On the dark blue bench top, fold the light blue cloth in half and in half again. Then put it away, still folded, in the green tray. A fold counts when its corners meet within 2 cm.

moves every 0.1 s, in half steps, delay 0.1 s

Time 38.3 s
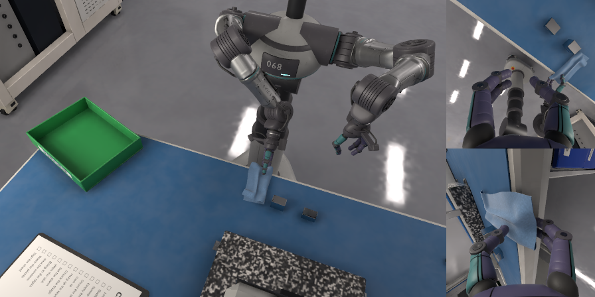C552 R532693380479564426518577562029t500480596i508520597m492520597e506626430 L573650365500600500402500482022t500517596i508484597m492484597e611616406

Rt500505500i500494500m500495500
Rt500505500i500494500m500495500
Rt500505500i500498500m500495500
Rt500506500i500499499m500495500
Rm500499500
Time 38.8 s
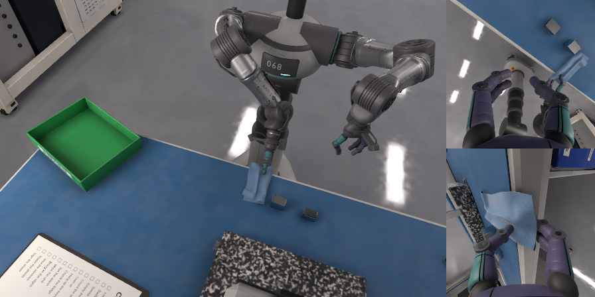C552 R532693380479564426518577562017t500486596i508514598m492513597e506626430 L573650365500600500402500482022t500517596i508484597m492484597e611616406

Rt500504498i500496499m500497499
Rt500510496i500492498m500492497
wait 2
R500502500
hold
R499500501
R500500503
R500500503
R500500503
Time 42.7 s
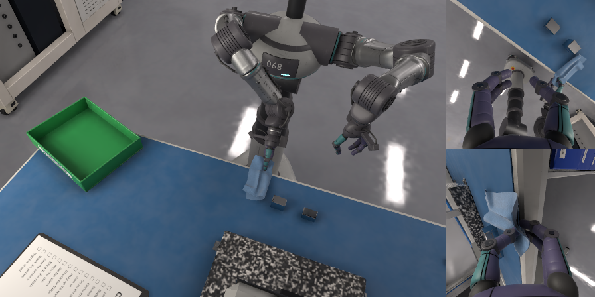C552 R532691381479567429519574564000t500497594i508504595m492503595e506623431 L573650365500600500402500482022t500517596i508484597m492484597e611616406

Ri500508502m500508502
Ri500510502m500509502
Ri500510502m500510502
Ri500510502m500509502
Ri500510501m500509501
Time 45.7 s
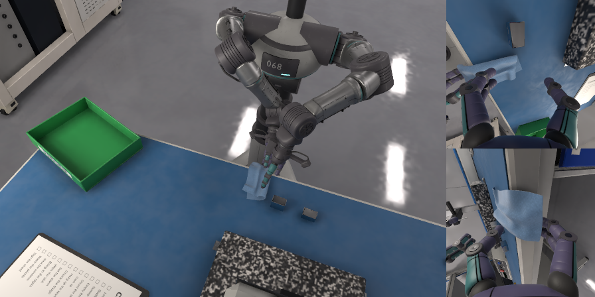C552 R533692384475544414513590543042t500473596i508527597m492527597e509630429 L529672360475593474453465419060t500536596i508465597m492465597e586623401

R502504507486500504500e501522496 L457530497492476506500
R502502504492500503500 L477518499495486503500
L492504501
hold
hold
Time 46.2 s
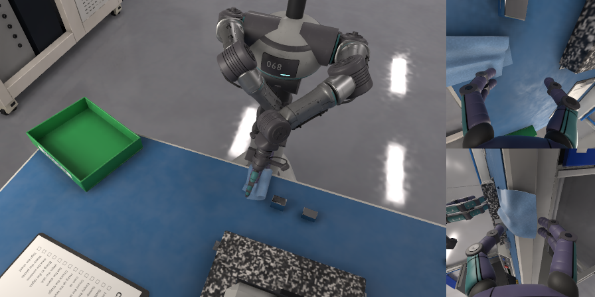C552 R533693385474534410510594533042t500473596i508527597m492527597e510635428 L520679359476590464470458415060t500536596i508465597m492465597e576626402

L500512500
L499524499
L499528499
L500526500
L500520500
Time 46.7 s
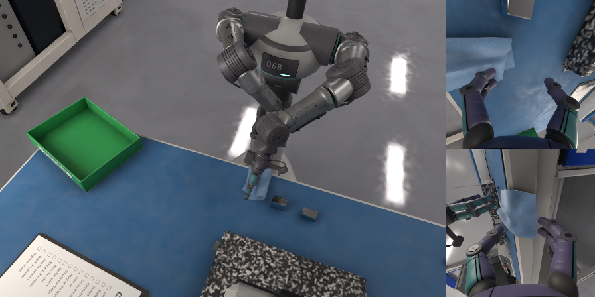C552 R533693385474534410509594533042t500473596i508527597m492527597e510635428 L519683359476590464470458415060t500536596i508465597m492465597e575628402

L500512500
L500506500
L500504500
L503504497500498500500
L505504491500494500500
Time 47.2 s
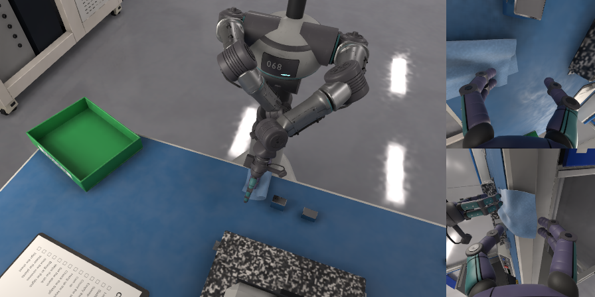C552 R533693385474534410509594533042t500473596i508527597m492527597e510635428 L519686359476590464470458415060t500536596i508465597m492465597e575630401

L506504487500492500500
L506504484500494500500
L505504486500494500500
L503504487
L502504491
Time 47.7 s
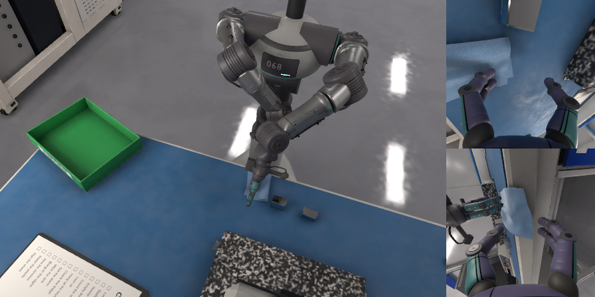C552 R533693386474534410509594533042t500473596i508527597m492527597e510635428 L521686356478590463475458413060t500536596i508464597m492465597e574631401

L502504494497498500500i500501500
hold
hold
hold
L500502500500504500500
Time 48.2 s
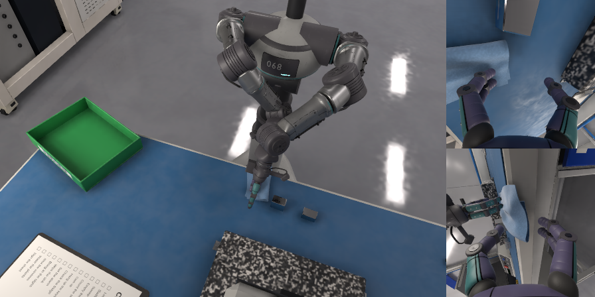C552 R533693385474534410509594533042t500473596i508527597m492527597e510635428 L521686355479590462476458413060t500536596i508465596m492465597e574631401

L501502501500508500500
L504502501500510500500i500500501
L504502501499512499500i500500501
L503502503497512500500i500499501
L503502503499508501500i500498501
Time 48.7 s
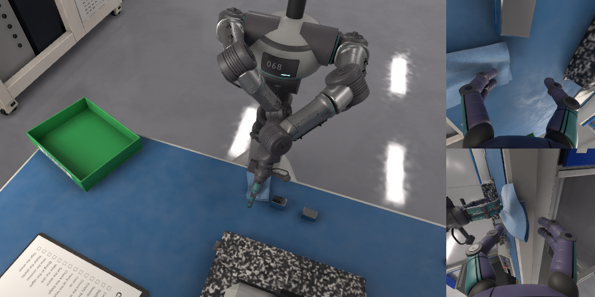C552 R533693385474534410509594533042t500473596i508527597m492527597e510635428 L521686355476590464469458415059t500536596i508467597m492465597e576631401

L503502500500504500500
Li500496500
Li500495500
hold
R500500500501500499500t500498500i500502500m500502500 Li500494500
R493500499511498496500t500495500i500505500m500505500
R487498497522496493500t500494500i500505500m500505500 Li500493499
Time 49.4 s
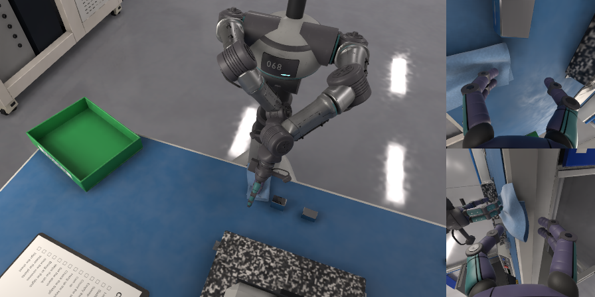C552 R533693385474535410510594533043t500473596i508527597m492527597e510635428 L522686356475590465467458415058t500536596i508468597m492465597e577631400

R483498495531496492500 Li500492499
R481498494534496492500e454472510
R483498495529494491500 Li500492499
R486500495524496491500 Li500491499
R491504495518498495500
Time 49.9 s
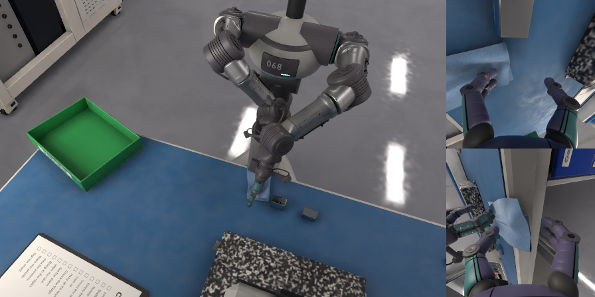C552 R529693384480557421514582556053t500467597i508532597m492532597e500628429 L522686356475590465467458415059t500536596i508467597m492465597e577631400

R494506495513500498500 Li500491499
R496508496508500499500 Li500490499
R497510497506500500500
R499512499 Li500490498
R500510500 Li500489498
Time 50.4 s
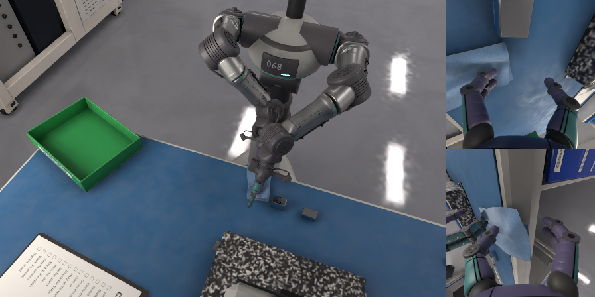C552 R527695383483567427515575565053t500467597i508532597m492532597e498628430 L522686356475590465467458415059t500536596i508467597m492465597e577631400

R504504501
R507502501
R508502499t500502500
R509502502t500503500 Li500490499
R509500502
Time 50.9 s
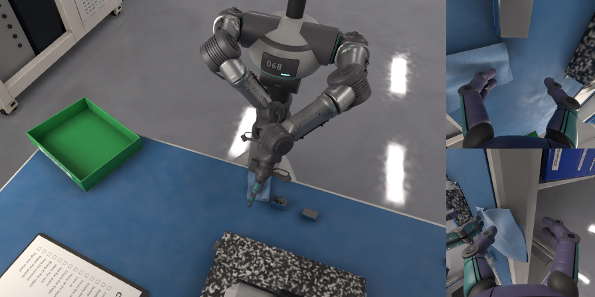C552 R528697383482567427515575565056t500464596i508532597m492532597e499629430 L522686355475590465467458415060t500536596i508465596m492465597e577631400

R509500502501500499500t500505500
Li500489499
hold
Rt500506500
Li500489498
hold
R503500500t500507500
R504500501
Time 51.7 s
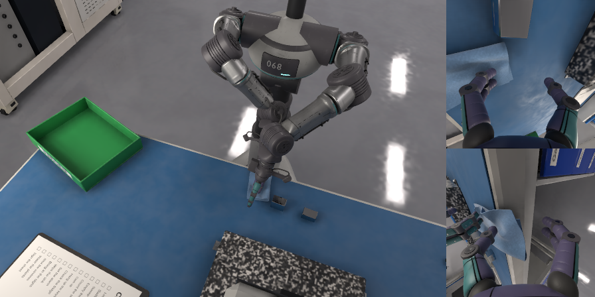C552 R530697384483567428516574565055t500465596i508532597m492532597e500629429 L522686355475590465467458415060t500536596i508465597m492465597e577631400

R506502502
R506500502t500507500
R504494501496500502500
R501486501489500504500 Li500488498
R500486500479500506500
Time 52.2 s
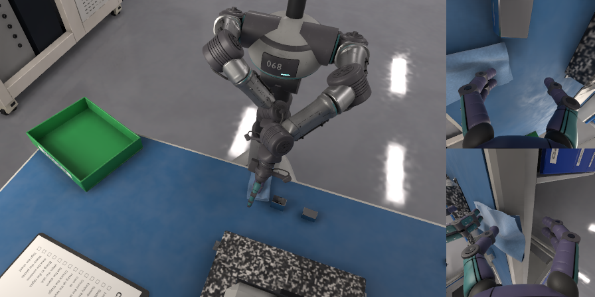C552 R531696384483566427516575564052t500468596i508532597m492532597e501629429 L522686355475590465467458415060t500536596i508465597m492465597e577631400

R500490497475498507500t500499500e510514495
R503494497469498508500t500496500
R504496496464498508500t500495500
R504496496462496509500
R504496496465496509500
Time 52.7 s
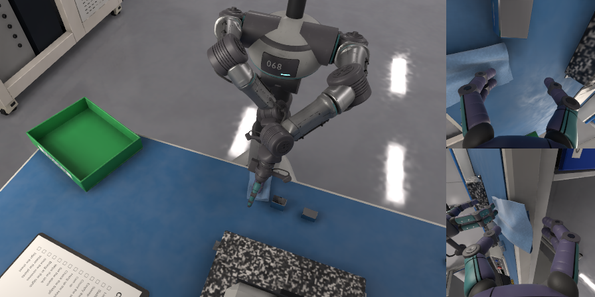C552 R531693383480545413510589544052t500469596i508532597m492532597e505631428 L522686355475590465467458415060t500536596i508465597m492465597e577631400

R505496497469498508500
R504498498475498504500
R501498499
R500498500496500502500
hold
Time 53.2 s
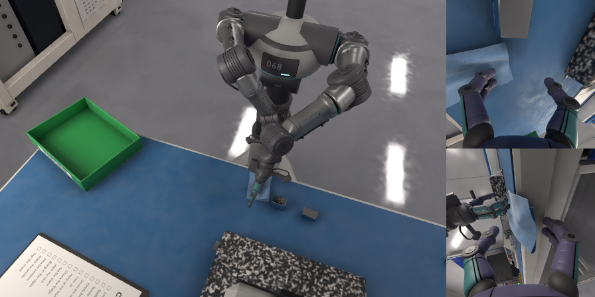C552 R532692382481521404505598521053t500467596i508532597m492532597e510637427 L522686355475590465467458415060t500536596i508465597m492465597e577631400

R500500500500500500500
Rt500502500i500499500m500499500
Rt500506500i500496500m500496500
hold
Ri500495500m500496500
Rt500502500i500495500m500496500
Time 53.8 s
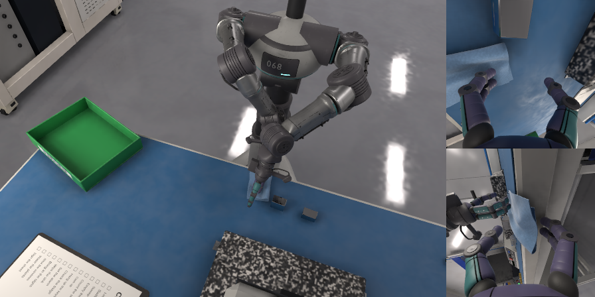C552 R532692382481521404504598521045t500472596i508529597m492529597e510637427 L522686355475590465467458415060t500536596i508465597m492465597e577631400

Rt500504500i500495500m500495500
Rt500505500i500495500m500495500
Rt500505500i500495500m500495500
Rt500505500i500495500m500495500
Rt500505500i500495500m500494500
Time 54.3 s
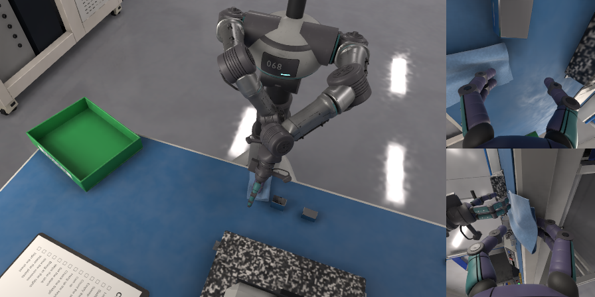C552 R532692382481521404504598521033t500478596i508522597m492522597e510637427 L522686355475590465467458415060t500536596i508465597m492465597e577631400

Rt500505500i500494500m500494500
Rt500505500m500494499
Rt500505500i500494499m500494499 Li500489499
Rt500505500i500493499m500494500
Rt500505500
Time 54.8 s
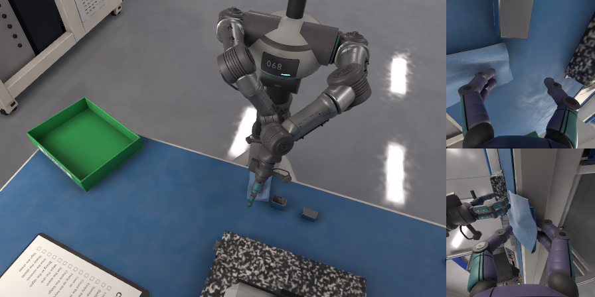C552 R532692382481521404504598521021t500484596i508519597m492515597e510637427 L522686355475590465467458415060t500536596i508465597m492465597e577631400

Rt500505500i500494499m500495500
Rt500505500i500494500m500495500
Rt500505500m500495500
Rt500505500i500494499m500495500 Li500488498
Rt500505500i500493499m500494500
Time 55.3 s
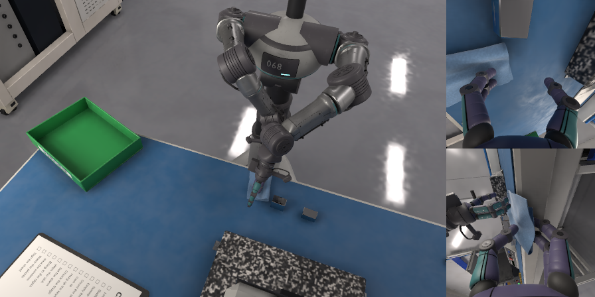C552 R532692382481521404504598521008t500492596i508517598m492507597e510637427 L522686356475590465467458415060t500536596i508465597m492465597e577631400

Rt500505500i500492499m500494500
Rt500505500m500494500
Rt500506500i500493499m500493499 Li500488497
Rt500507499i500493499
Rt500502498i500494499
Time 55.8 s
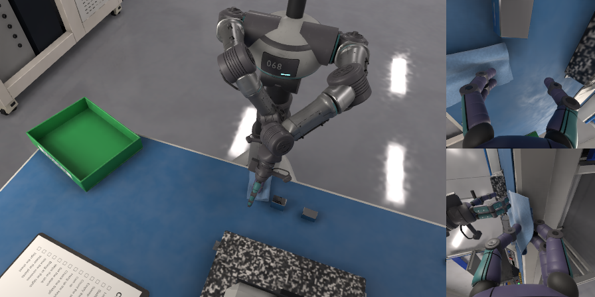C552 R532692383481521404504598521001t500495597i508510597m492505599e510637427 L522686356475590465467458416060t500536596i508465597m492465597e577631400

Rt500502498i500495500
Ri500495500
Ri500496500m500493498 L500504500i500490498
Ri500495500
hold
Ri500494500
Rt500503499 Li500491499
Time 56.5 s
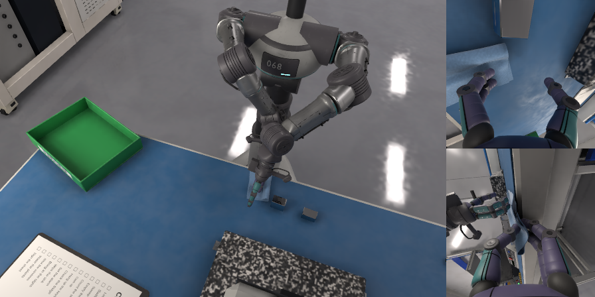C552 R532692383481521404504598521000t500494597i508504598m492503599e510637427 L522686356475590465467458416060t500536596i508463596m492465597e577631400

Ri500493499
Rt500508496i500494497m500491496
Rt500513493i500490495m500487493
Rt500517490i500487493m500484491 Li500492499
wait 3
R500498494 Li500492500
Li500493500
hold
R498498496
R500498497
Li500493499
hold
R500498500 Li500494499
hold
hold
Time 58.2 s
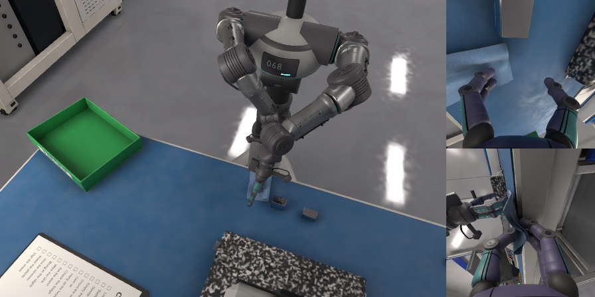C552 R532692383481521404504598521000t500496597i508503597m492502599e510637427 L522686356475590465467458415060t500536596i508464597m492465597e577631400

R500500503
hold
Rt500514493i500490495m500486493e493506499
R501498501t500510496i500493497m500489495 Li500495500
Rt500508496i500494497m500490495
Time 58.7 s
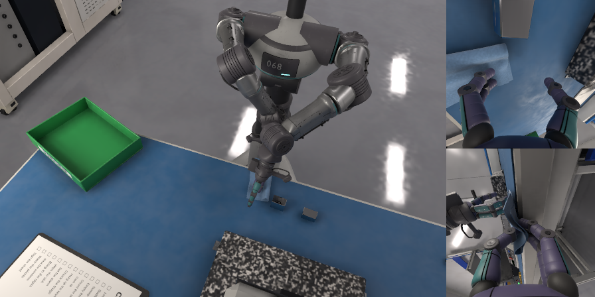C552 R532692383481521404504598520000t500496597i508503597m492502599e510637427 L522686356475590465467458415060t500536596i508464597m492465597e577631400

hold
R500494500510500498500 L500496500
R499486499520500496500 L500488500
R498480496525500496500t500509496 L503474497i500497500
R498476496527500494500 L507462498i500503500
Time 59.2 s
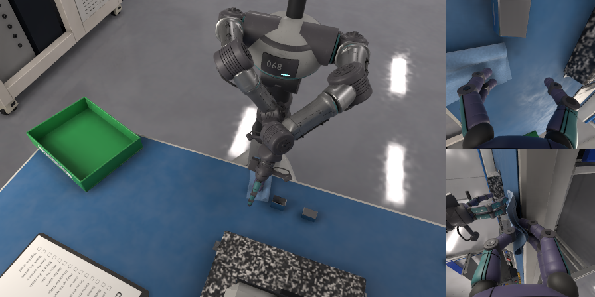C552 R532691383481528406506596527000t500495597i508503597m492502599e508634428 L522685356475590465467458415062t500536596i508460597m492465597e577630400

R500478497527500494500 L513460498i500505500
R501482499521500494500 L514466496
R501490499511500496500 L511480496
R500496500504500498500 L504492498
hold
